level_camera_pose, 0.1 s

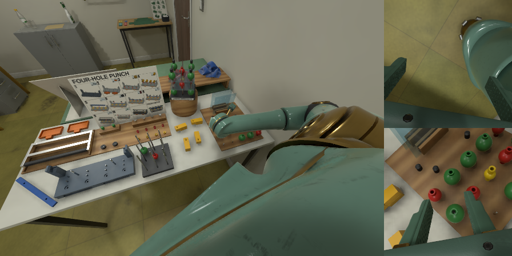R 156 519 439, 22 74 64, 95 0 -33, 44. L -293 669 -246, 0 100 0, 79 0 62, 110. Base. Head -38 51. Camera 1418, 0 78 63, 100 0 0
R539630360522574564595500467044 L427667189500600500579500562110 B500500500 E500500

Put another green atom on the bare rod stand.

R539635360522574564595500467044 E501500
